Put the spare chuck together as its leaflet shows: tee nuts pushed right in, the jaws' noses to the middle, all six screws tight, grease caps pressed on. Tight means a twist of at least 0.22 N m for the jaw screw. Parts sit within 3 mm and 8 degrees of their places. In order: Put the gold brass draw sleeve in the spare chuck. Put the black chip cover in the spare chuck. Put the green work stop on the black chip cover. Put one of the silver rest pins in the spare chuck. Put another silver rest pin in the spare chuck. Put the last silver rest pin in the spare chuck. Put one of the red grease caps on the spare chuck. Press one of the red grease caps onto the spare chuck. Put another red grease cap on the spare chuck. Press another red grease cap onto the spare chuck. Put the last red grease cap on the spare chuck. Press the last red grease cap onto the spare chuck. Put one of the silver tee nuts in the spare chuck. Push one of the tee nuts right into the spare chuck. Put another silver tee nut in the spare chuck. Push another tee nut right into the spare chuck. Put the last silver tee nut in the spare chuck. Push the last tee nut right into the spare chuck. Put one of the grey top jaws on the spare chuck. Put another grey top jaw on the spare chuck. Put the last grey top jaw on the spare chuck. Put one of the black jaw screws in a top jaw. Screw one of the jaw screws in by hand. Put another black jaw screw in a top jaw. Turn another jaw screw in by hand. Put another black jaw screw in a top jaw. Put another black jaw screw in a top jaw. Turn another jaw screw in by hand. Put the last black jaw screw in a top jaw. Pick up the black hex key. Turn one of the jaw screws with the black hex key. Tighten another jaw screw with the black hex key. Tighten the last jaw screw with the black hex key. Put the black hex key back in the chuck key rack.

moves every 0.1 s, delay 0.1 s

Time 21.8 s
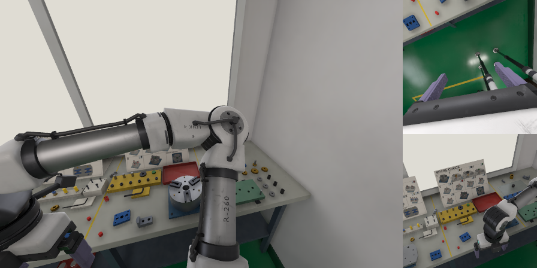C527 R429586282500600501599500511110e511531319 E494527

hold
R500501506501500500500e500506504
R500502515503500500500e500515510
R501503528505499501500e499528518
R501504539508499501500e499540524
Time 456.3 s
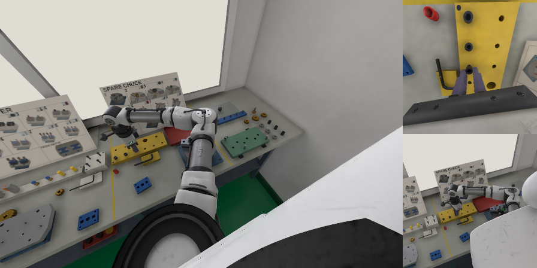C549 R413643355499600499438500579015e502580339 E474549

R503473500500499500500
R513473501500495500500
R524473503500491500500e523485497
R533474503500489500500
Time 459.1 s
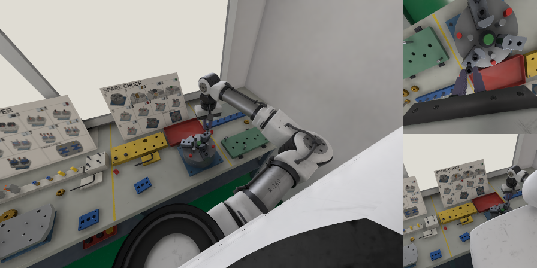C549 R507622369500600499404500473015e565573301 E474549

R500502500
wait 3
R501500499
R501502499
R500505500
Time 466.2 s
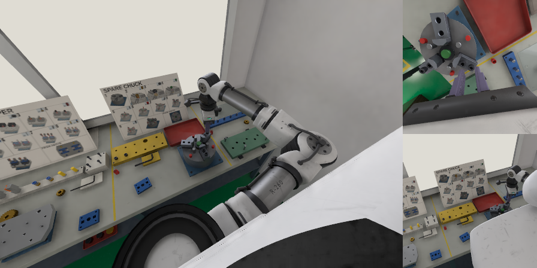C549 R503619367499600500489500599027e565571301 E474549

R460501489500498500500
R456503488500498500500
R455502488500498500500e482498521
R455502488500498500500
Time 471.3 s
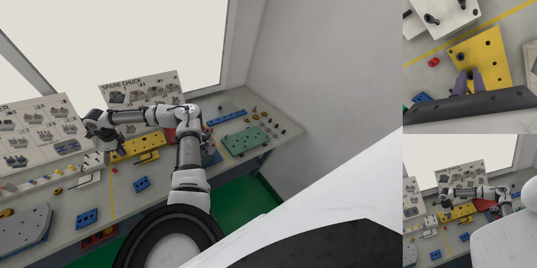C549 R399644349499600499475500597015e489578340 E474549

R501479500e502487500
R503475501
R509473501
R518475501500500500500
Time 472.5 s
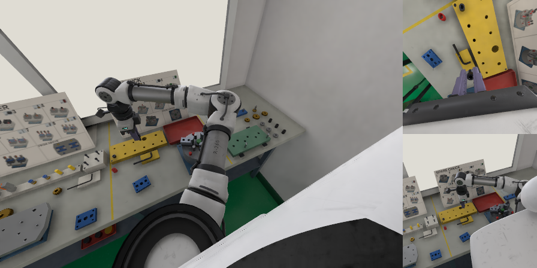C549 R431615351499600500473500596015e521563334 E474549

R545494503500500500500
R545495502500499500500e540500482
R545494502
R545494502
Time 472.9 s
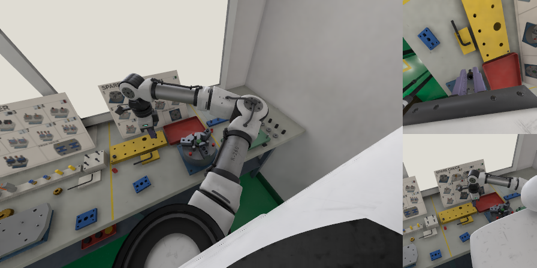C549 R450613352499600500472500596015e537564326 E474549

R545495502e535501476
R545495503
R545495503500499500500
R544496503e530502474
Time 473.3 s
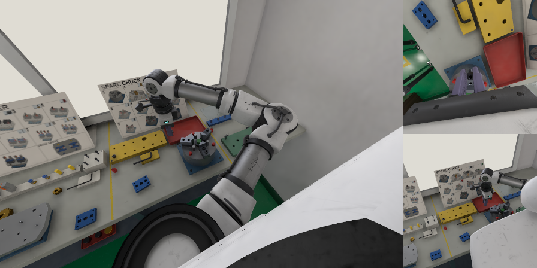C549 R469609353499600500472500596015e552564316 E474549

R538502502
R530508502500500499500
R517517501
R507521501
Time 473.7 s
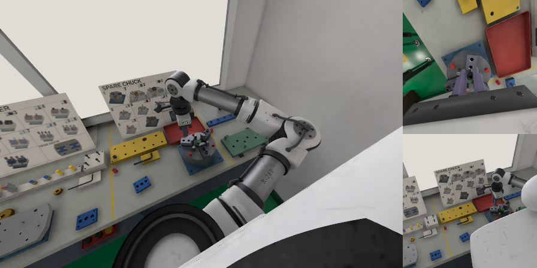C549 R482614353499600500471500596015e560568308 E474549

R502518500
R501512500
hold
hold
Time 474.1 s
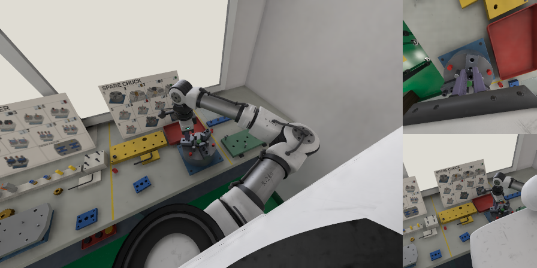C549 R483619353499600500471500596015e561571308 E474549

hold
R500500500
R500501500
R500502500
R500504500e500498499
R500505500
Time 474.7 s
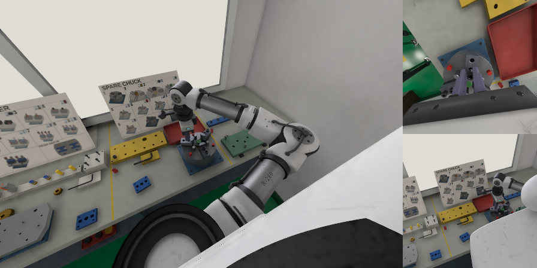C549 R483619353499600500471500596015e561569307 E474549

R500505500
hold
hold
hold
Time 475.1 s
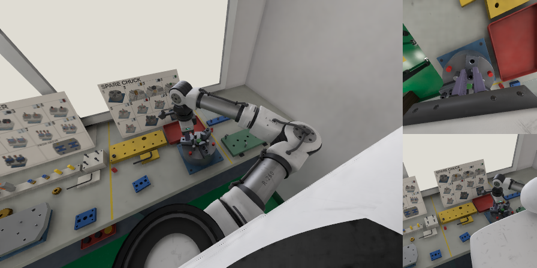C549 R483620353499600500471500596015e561570307 E474549

R500503500
R500506500
R500507500
R500506500
R500505500
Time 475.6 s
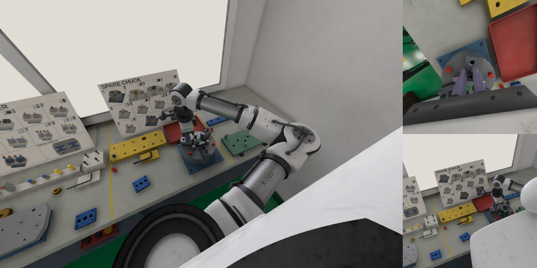C549 R483622353499600500471500596015e561571307 E474549

R500504500500501500500
R501502500500508500500
R501502501500515500500
R501502501499520500500
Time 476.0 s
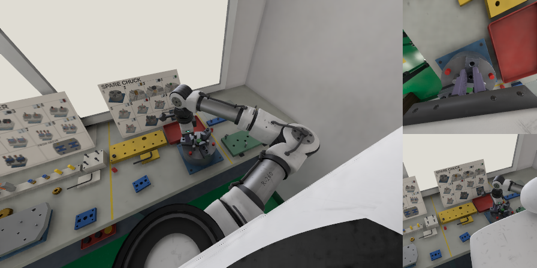C549 R482623354499600500481499598015e561572307 E474549

R501502501499521500500e499496500
R501502501500520500500
R501502501500520499500
R501502501500521499500
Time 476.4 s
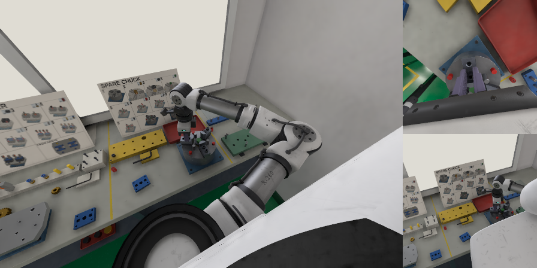C549 R482622354499600500507500600015e561569307 E474549

R501502501500521500500
R502502502500521500500
R502501501499519500500
R501501501500512500500e500496500
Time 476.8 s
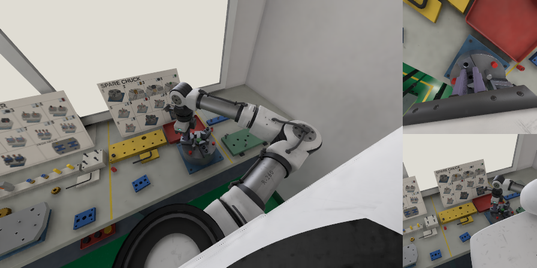C549 R483622355499600500538500592015e560569308 E474549

hold
hold
hold
R501500500
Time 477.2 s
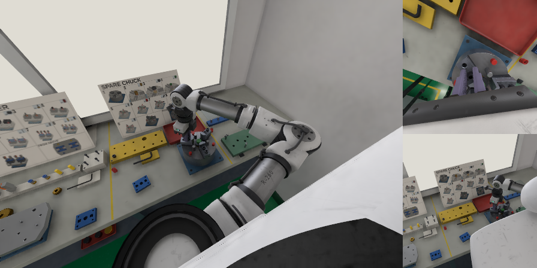C549 R483623355499600500542500591015e560569308 E474549

R501500500500501500515
R501500500500501500506
hold
hold
hold
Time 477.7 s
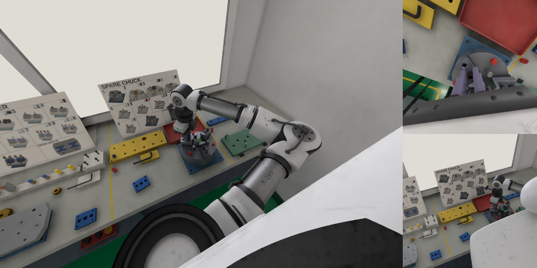C549 R483623355499600500543500590021e561569307 E474549

hold
R500499500500498499500
R500499499500491500500
R499499499500484500500
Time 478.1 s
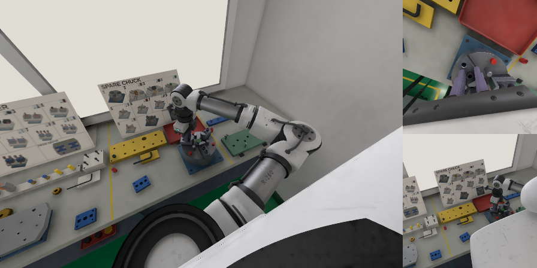C549 R483623355499600500538500593021e561569307 E474549

R500499499500481500500
R499500499500480500500
R500500499500480500500
R500500499500480500500e500499500
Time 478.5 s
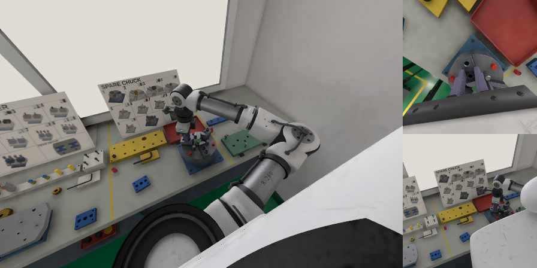C549 R483623354499600500510500599021e561571308 E474549

R500500499500480500500
R500500498500480500500
R500500498500480500500
R500500499500482500500
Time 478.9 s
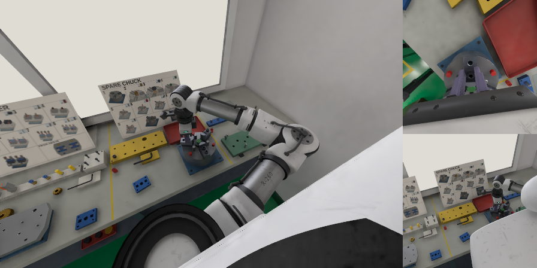C549 R483624353499600500481500598021e561572307 E474549

R500500500500489500500
hold
R500500500
R500500500500500500479
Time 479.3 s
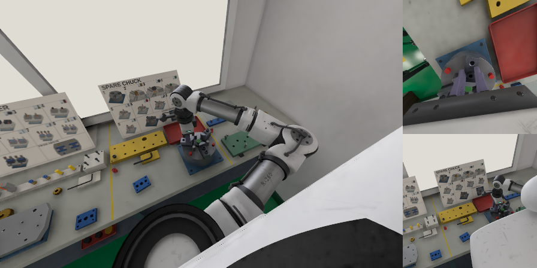C549 R483624353499600500471500596021e561573307 E474549

hold
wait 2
R500501500
R500502500
R500503500500501500500
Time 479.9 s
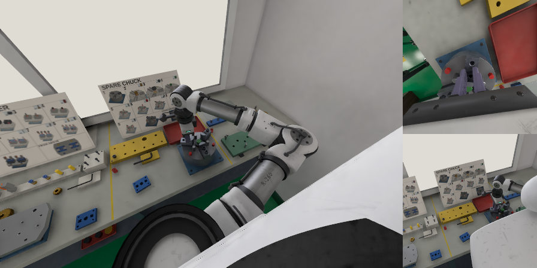C549 R482624353499600500471500596015e561573308 E474549

R500503500500508500500
R500503501500516500500e500497500
R500503501500520500500
R500503501500520500500
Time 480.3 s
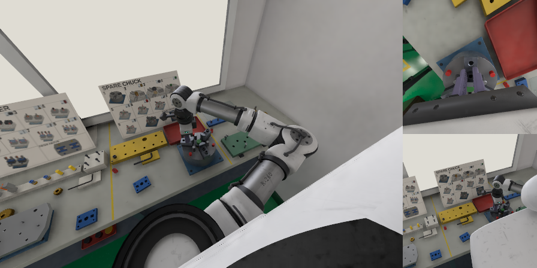C549 R482625354499600500489500599015e561573308 E474549

R500503501500520500500
R500503501499520500500e499497500
R500503501499521500500
R501503501500521500500
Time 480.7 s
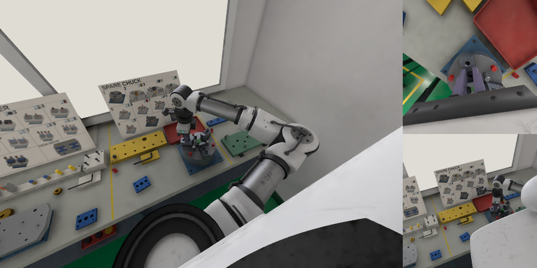C549 R482622355499600500518500598015e560570308 E474549

R501503501500520500500
R501503501500519500500
R501503501500512500500
R500503500500505500500
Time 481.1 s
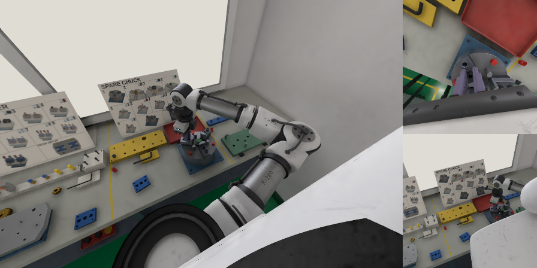C549 R483622355499600501541500591015e560570308 E474549

hold
hold
R500500500
R500497500
R500496500
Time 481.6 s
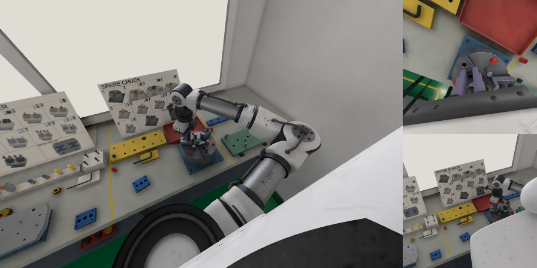C549 R483622355499600500542500591015e560570307 E474549

hold
hold
R500497500500500500515
R500497500500500500508
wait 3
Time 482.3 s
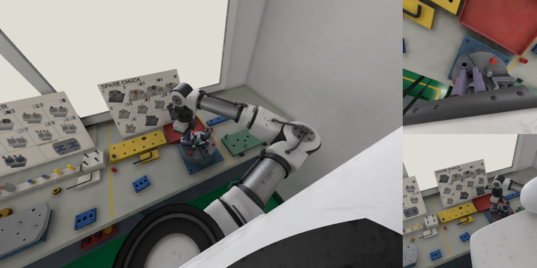C549 R483622355499600500542500591030e560569308 E474549

hold
hold
hold
R501498500
R501495500e500494500
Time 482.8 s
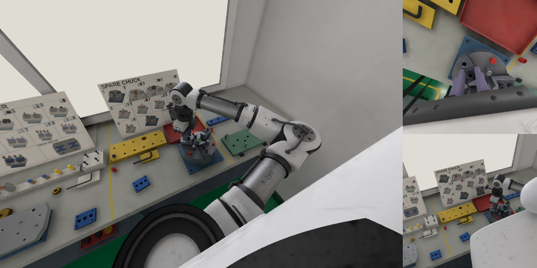C549 R483622355499600500542500591023e560569308 E474549

R500491500
R500486499
R500488499
R500493500
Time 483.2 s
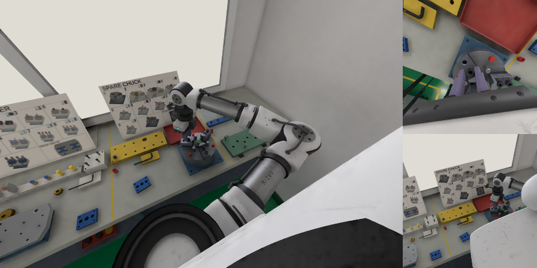C549 R483619355499600501542500591023e560569307 E474549

hold
hold
R494494499500499500505
R487488498500498500500
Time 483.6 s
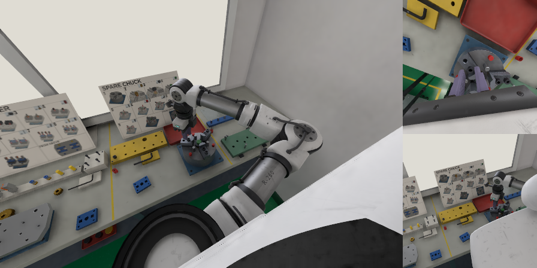C549 R483618355499600500542500591023e560568308 E474549

R478490497500494500500
R469496495500489500500
R461501494500486500500e475497523
R457502494500486500500
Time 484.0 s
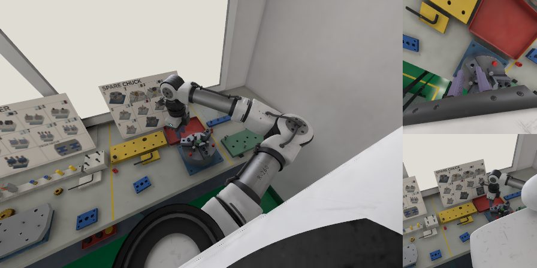C549 R472615353499600500532500595028e552566315 E474549

R456502493500486500500
R457502493500486500500
R457503493500486500500e466498522
R456502492500486500500
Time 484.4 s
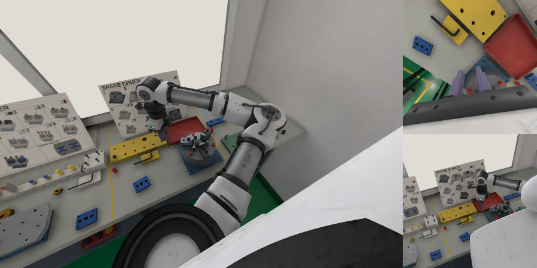C549 R454615350499600500512500599028e539565326 E474549

R456502492500486500500
R456502493500486501500
R457504494500487501500e463500516
R458507494500487500500
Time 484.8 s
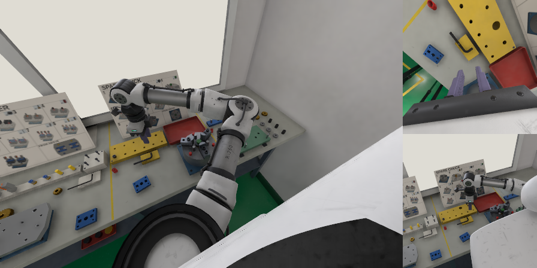C549 R435616347499600499491500600028e523566334 E474549

R457510495501488500500
R457513495500490501500
R457512496500490501500e460505508
R458512496500490500500
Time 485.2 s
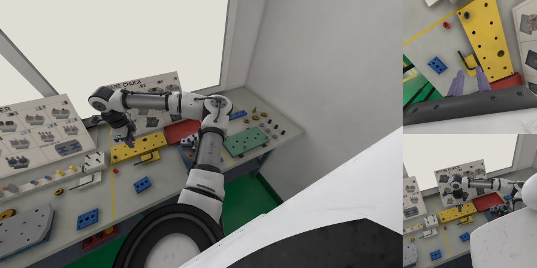C549 R417622345499600499475501597028e506569338 E474549

R458513496501490500500
R458514497501490501500
R461514497500489501500e463506500
R465515497500490500500
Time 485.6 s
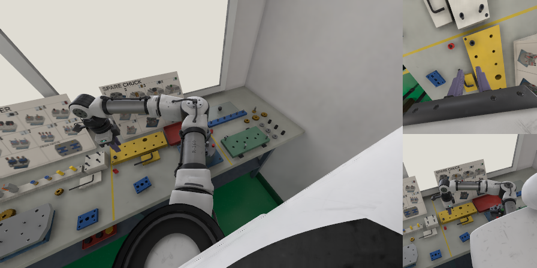C549 R399628344499600499461500592028e488572340 E474549

R472523498500493500500
R480530499501496501500
R490527499
R497517500e497506500
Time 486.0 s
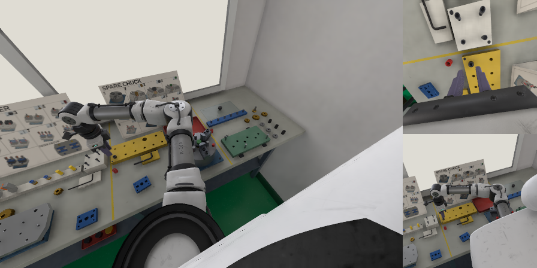C549 R389638343499600500452500588028e480577339 E474549

R500508500500500500500
hold
hold
R500506500500500500503
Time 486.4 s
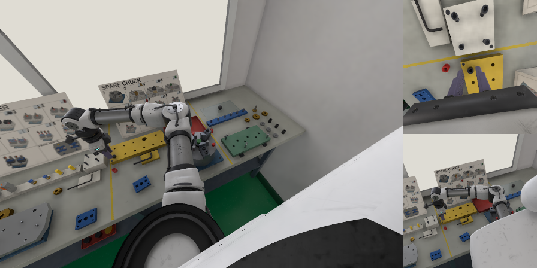C549 R389639343499600500452500588028e479576339 E474549

R500513501
R500514501
R500510501500501500495
R500506500
